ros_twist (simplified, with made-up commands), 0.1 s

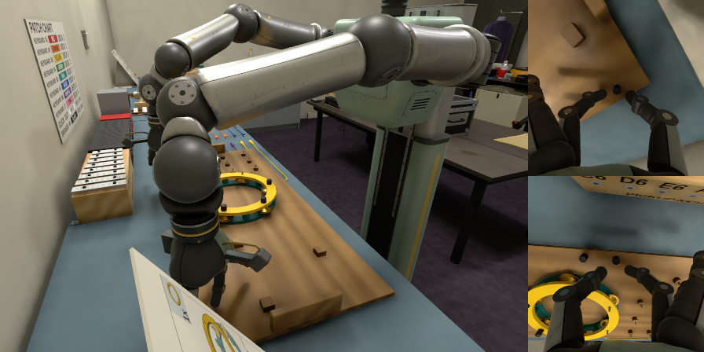R 676 -83 880, 0 -3 -100, 8 -100 3, 25, tips 0 -23 144, 23 103 129, 0 20 146, -23 101 131. L 702 353 860, -3 -2 -100, 71 70 -3, 26, tips 0 23 145, 23 -102 129, 0 -21 147, -23 -103 129. Base. Camera 769 685 1239, -39 -81 -43, -90 44 0

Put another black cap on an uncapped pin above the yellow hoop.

right_twist: {linear: {x: 0.000, y: 0.000, z: 0.000}, angular: {x: 0.00, y: 0.00, z: 0.00}}
right_gripper: {position: 0.025}
right_thumb: {thumb_x: 0.000, thumb_y: 0.000, thumb_z: 0.000}
right_index: {index_x: 0.000, index_y: 0.000, index_z: 0.000}
right_middle: {middle_x: 0.000, middle_y: 0.000, middle_z: 0.000}
right_ring: {ring_x: 0.000, ring_y: 0.000, ring_z: 0.000}
left_twist: {linear: {x: 0.001, y: 0.004, z: -0.025}, angular: {x: 0.00, y: 0.00, z: 0.00}}
left_gripper: {position: 0.026}
left_thumb: {thumb_x: 0.000, thumb_y: 0.000, thumb_z: 0.000}
left_index: {index_x: 0.000, index_y: 0.000, index_z: 0.000}
left_middle: {middle_x: 0.000, middle_y: 0.000, middle_z: 0.000}
left_ring: {ring_x: 0.000, ring_y: 0.000, ring_z: 0.000}
cmd_vel: {linear: {x: 0.000, y: 0.000}, angular: {z: 0.00}}
